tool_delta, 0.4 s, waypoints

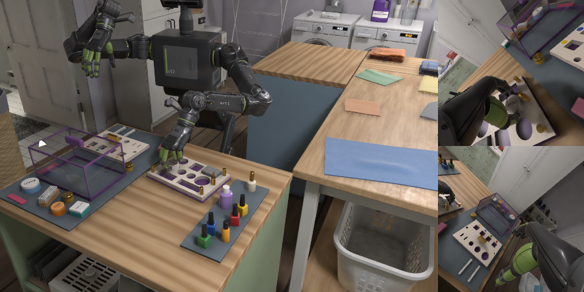R -414 411 1262, 0 100 0, -32 0 -95, 96, tips 15 -12 123, 21 106 124, 4 106 125, -13 107 122, -28 104 102. L -151 658 1022, 0 100 0, 57 0 82, 37, tips 15 -21 124, 24 -73 125, 6 -73 125, -11 -43 56, -22 -42 51. Base. Camera 698, 0 50 87, 100 -1 0

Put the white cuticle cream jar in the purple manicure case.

L499501503500500500485t500494499i500503500m500502499r500500500l500500500
